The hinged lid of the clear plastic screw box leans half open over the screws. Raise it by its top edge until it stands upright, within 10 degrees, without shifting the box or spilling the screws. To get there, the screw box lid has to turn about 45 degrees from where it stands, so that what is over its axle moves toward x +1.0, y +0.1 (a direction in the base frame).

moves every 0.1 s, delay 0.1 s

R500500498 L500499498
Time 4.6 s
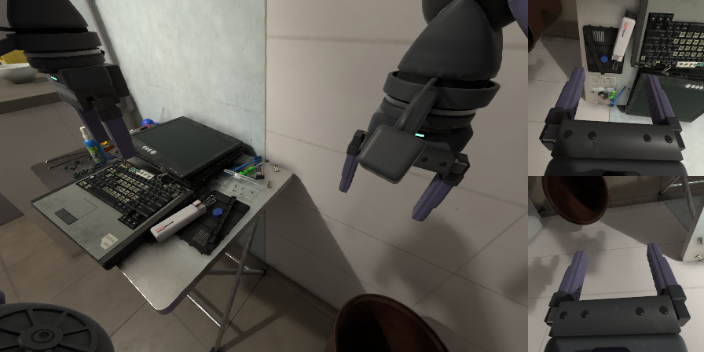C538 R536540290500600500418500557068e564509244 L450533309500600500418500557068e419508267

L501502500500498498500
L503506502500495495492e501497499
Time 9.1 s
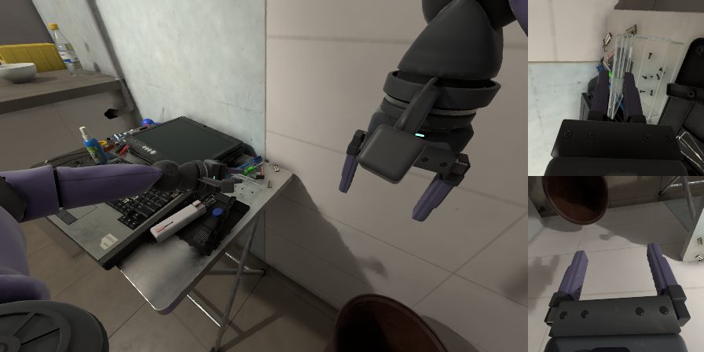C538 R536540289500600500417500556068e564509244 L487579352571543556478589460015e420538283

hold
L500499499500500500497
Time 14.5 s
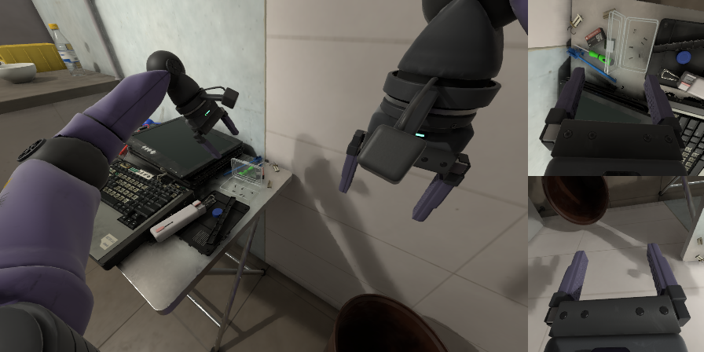C538 R535540289500600500417500556068e564509243 L480557354547587513454537419068e438535298

hold
hold
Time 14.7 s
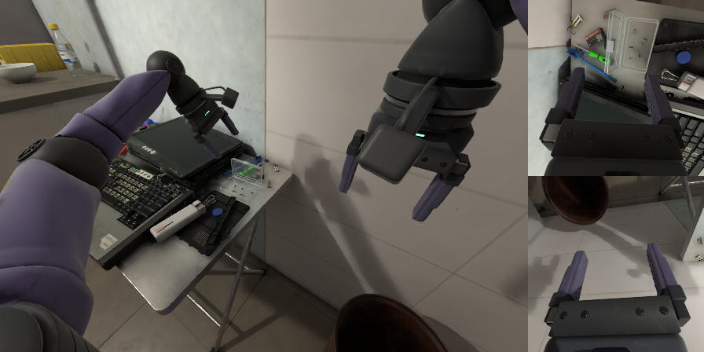C538 R535540289500600500417500557068e564509243 L480557354547587513454537419068e438535298

hold
hold
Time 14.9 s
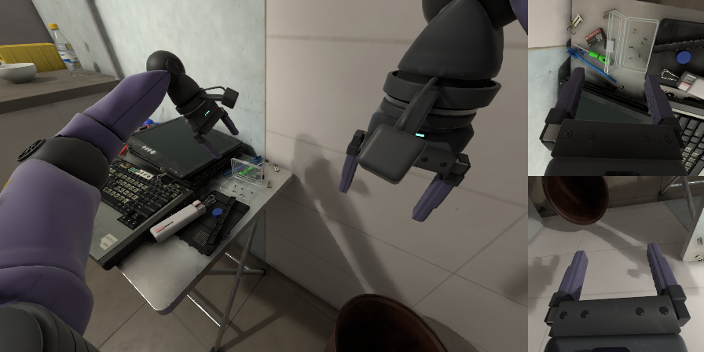C538 R535540289500600500417500557068e564509243 L480557354547587513454537419068e438535298

hold
hold
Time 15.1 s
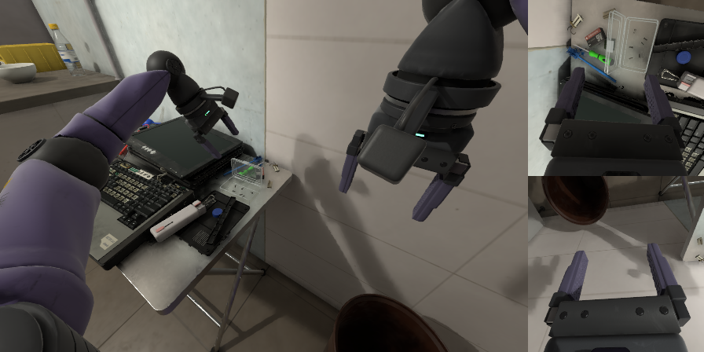C538 R535540289500600500417500556068e564509243 L480557354547587513454537419068e438535298

done
